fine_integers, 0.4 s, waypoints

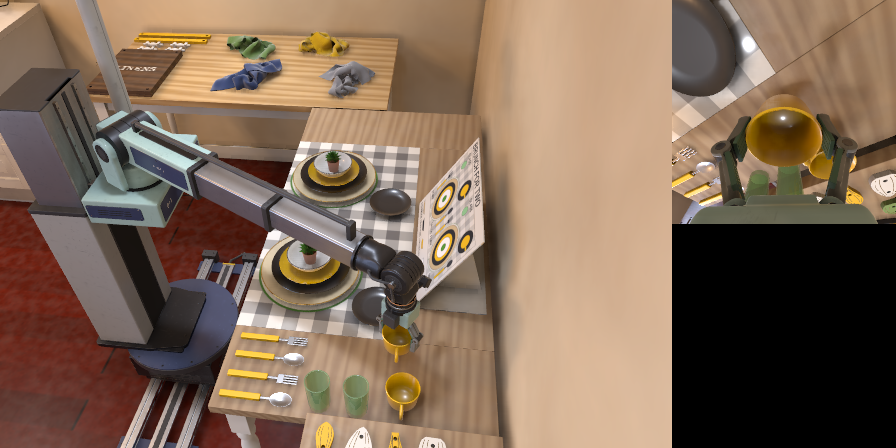R 843 -427 80, 0 0 -100, 86 -51 0, 75. Camera 855 -1214 1181, -13 72 -68, 99 14 -4
84338,-42682,7977,-27302,-15508,-17,7478

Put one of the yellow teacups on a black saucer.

82782,-26627,10015,-27247,-15632,-11,6497
